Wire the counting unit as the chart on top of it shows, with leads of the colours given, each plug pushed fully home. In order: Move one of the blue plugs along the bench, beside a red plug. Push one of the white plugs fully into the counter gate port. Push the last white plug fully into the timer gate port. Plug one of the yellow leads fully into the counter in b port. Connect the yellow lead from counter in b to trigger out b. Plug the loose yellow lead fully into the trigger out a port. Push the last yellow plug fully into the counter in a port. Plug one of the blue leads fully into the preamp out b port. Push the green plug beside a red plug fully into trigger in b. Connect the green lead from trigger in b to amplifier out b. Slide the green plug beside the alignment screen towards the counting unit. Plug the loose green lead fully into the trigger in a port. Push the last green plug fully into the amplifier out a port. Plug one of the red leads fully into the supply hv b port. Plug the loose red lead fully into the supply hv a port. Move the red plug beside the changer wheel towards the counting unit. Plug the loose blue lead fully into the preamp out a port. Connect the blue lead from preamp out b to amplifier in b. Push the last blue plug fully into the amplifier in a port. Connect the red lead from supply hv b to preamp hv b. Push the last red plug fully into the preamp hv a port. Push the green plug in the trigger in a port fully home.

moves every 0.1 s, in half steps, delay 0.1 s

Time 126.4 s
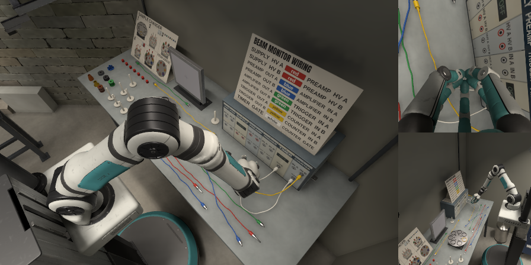C556 R530727362511578562597505477006t500489645i510497645m506509645r493509645l490497645e470591317

R430542547494466508500t500504498i494502497m497495497r504495497l506502497
R435540543494466508500t500510495i486505491m492489491r508489492l513504492
R441538542494464508500t500498501i502499502m501502502r499501502l498499502
R446538538493464506500i503499502
R450538535493466504500
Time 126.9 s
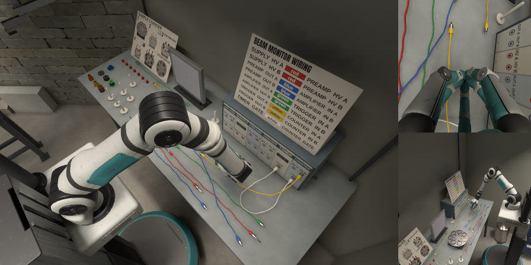C556 R511739375485582556599512509005t500490645i509497645m506508645r494509645l491497645e473598327

R457536531492466502500
R465534524494466502500
R478528517494468502500
R490520507494474500500
R494510502498486499500
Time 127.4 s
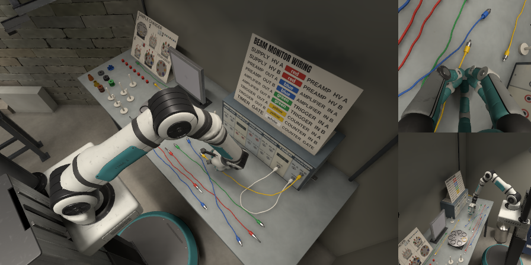C556 R500749382467584542591516539011t500486647i512496647m507510647r492511647l488496647e476607338

R498502501
R499498498500500500500
R499498498
R496500501
R485508515
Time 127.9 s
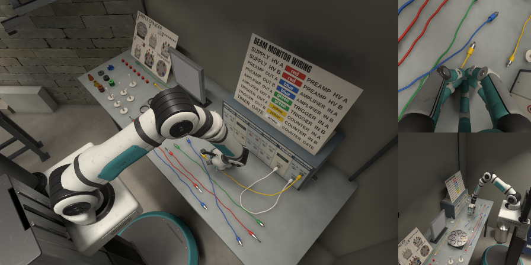C556 R500750382464585539588516545011t500486647i512496647m507510647r492511647l488496647e476608339

R473516530
R467518538500502500500
R467516538
R479516523
R491518507
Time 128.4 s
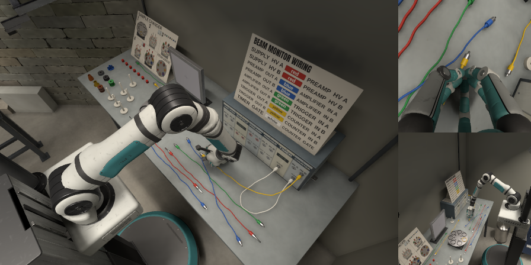C556 R494755390465585539588517544011t500486647i512496647m507510647r492511647l488496647e474610345

R499518498
R501514496
R511508488
R524502483
R529500479l497501501
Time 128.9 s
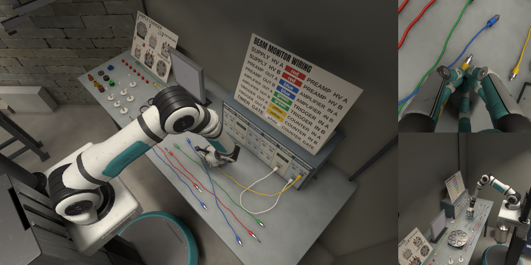C556 R494759391465585539588516544011t500486647i512496647m507510647r492511647l490496646e476614346

R529500479
R529500479l496501502
R530500481
R517500487l495501502
hold
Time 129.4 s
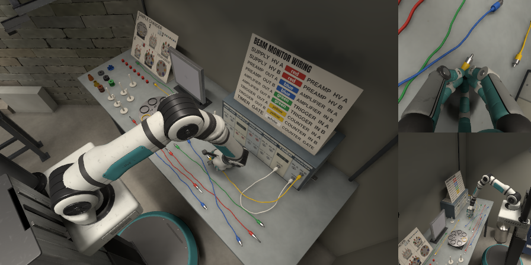C556 R502759386465585539588516544010t500486647i513496647m507510647r492511647l490496646e479616342

Rl494501502
hold
Rl493501503
hold
Rl493501503
hold
Rl492501504
R499498498
R499488498l491501504
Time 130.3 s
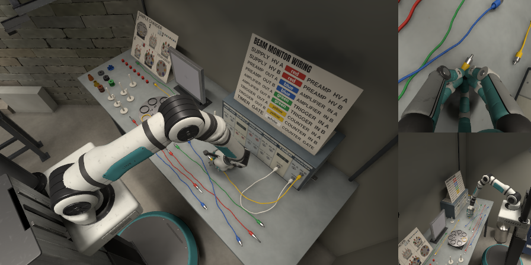C556 R502759385465585539588516544010t500486647i512496647m507510647r492511647l490496646e479616341

R499476496t500499500i501500500m501501500r499501500l490500503
R497456497t500496500i505499500m503504500r497504500l488498502
R499444496501500502500t500499500i501500500m501501500r499501500l500499499
R503456482507496509500t500497500i504499500m503503500r498503500l502498498
R512476468513492515500t500495500i506498500m504505500r497505500l501498498
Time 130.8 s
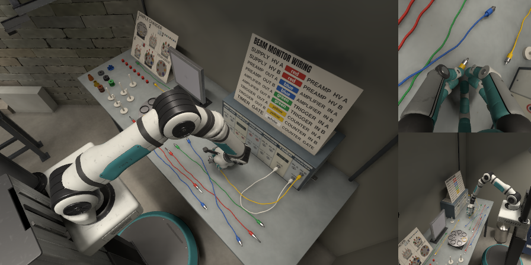C556 R502750385465585539588517544015t500484647i515495647m509513647r491513647l478495649e476610340

R528494461518492518500t500491500i509497500m506508500r495508500l496497498
R537506460518492518500t500489500i511496500m507509500r493509500l491497499
R528514473516490514500t500491500i509497500m505508500r494508500l492497500
R513516488513490511500
R501510498
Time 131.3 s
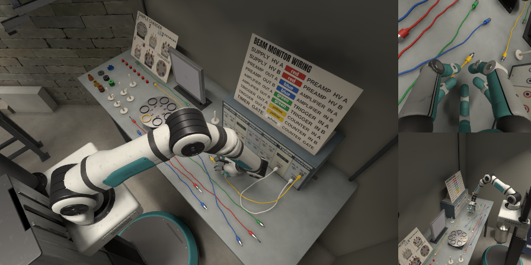C556 R509749377450572547582522553037t500473647i525492646m516521647r485521647l475492646e484620332

Rm501501500
R498498501500500500500
hold
hold
hold
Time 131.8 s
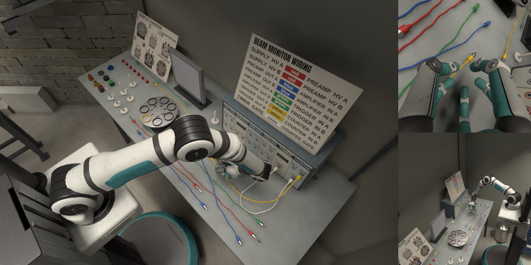C556 R509750377447570548580523556043t500471647i528491647m517524647r483524647l472491647e485624331

hold
hold
R498498499
hold
hold
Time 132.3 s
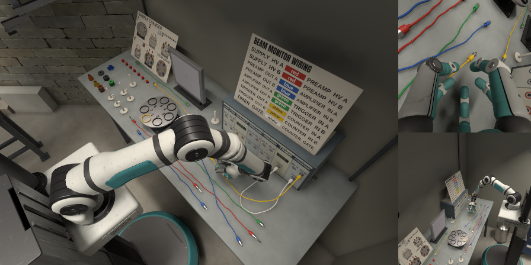C556 R509750376447570548580523556043t500471647i528491647m517524647r482524647l472491647e485624331

hold
hold
hold
hold
R484500511500508500500
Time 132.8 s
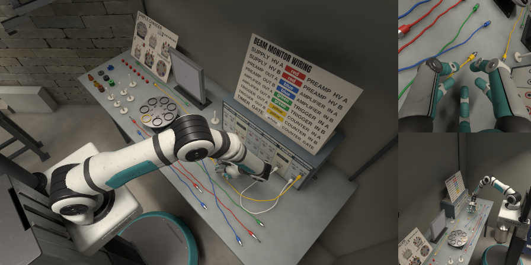C556 R509750376447570548580523556043t500471647i528491647m517524647r482524647l472491647e485624331

R472502525500518500500
R467502530500520500500
R471500529500520500500
R471502529502520499500
R471500529502522499500
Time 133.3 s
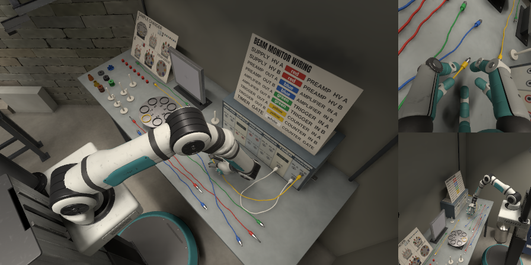C556 R503751384455569556588523542043t500471647i528491647m517524647r482524647l472491647e483619333

R471500529500522500500
R473500529500520500500
R479506523
R487516514
R492520509
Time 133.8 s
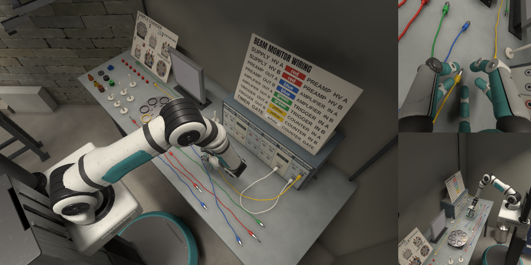C556 R496752391464569562593523529043t500471647i528491647m517524647r482524647l472491647e480616337

R495518504
R498512501
R499508498t500502500i498500500m499499500r501498500l502501500
R499504498t500506500i495501500m497496500r503496500l506502500
R498504499t500509500i492503500m495493500r504494500l508503500
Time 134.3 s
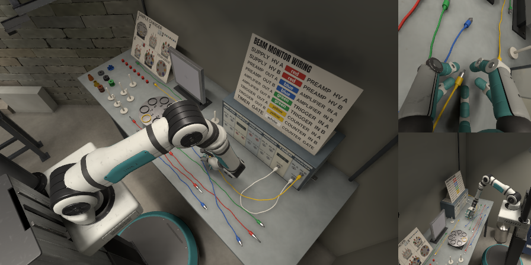C556 R496757392464569562593523529040t500472647i527491647m517523647r484523646l474491647e481619339

R498504499t500511500i490504500m493491500r505492500l509504500
R498504499t500505500i495502500m497495500r502496501l505502500
Rt500505500i495502500m497495500r498501501l505503500
R499500498t500502499i497501498m498497498r500497498l503503498
Rt500504498i495502497m496495497r502494497l506504496
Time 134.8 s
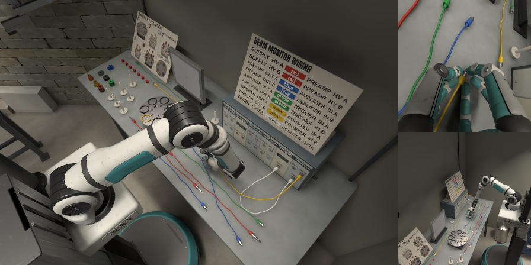C556 R496758392464569562593523529022t500482647i518494647m511515647r490518647l482492648e481620339

hold
Rt500504498i495501498m497496498r503493497l506504497
R498498499
Rr501494498
R497498497
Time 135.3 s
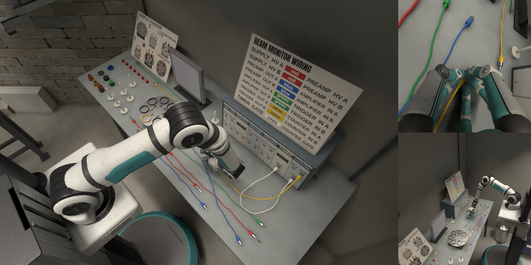C556 R496758392464569562593523529013t500487644i512496644m507510644r493517645l486492645e481621339

hold
hold
hold
R500488500t500503499i496502498m498496498r502490496l508506496
R498478501m498497498l507506496
R498468499t500506497i492503495m496494495r504487493l511507493
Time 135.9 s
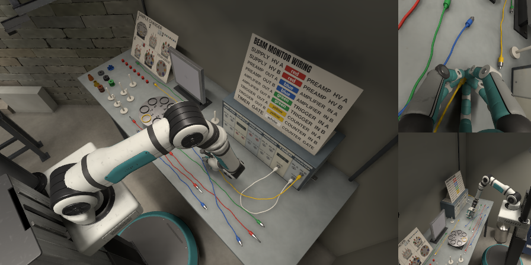C556 R496757392464569562593523529012t500487644i512496644m507509644r493516645l487492645e481620339

R499466498t500506497i492503495m495493495r504487493l511508493
R499478498l512508493
R500492500i493503496r504487494l511508493
Rt500501500i498501500m500499500r500492498l505506497
Rt500499500i500500501m501500500r499493498l504505497
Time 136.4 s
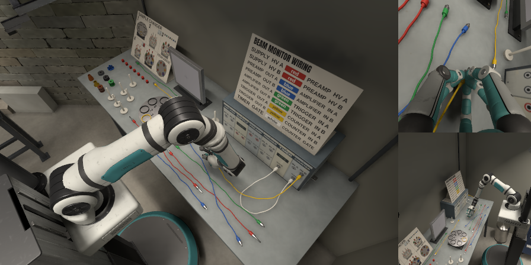C556 R496751392464569562593523529008t500489644i510497642m505508642r495515645l488492645e479615338

Rt500501500i499501500
Rt500503499i497501498m499498499r501491496l506506496
Rt500504498i495502497m498496498r502490495l508507495
Rt500505498i494502497m497495498r503489495l509507495
Rt500505497i493502496m497495497r503488494l510508494
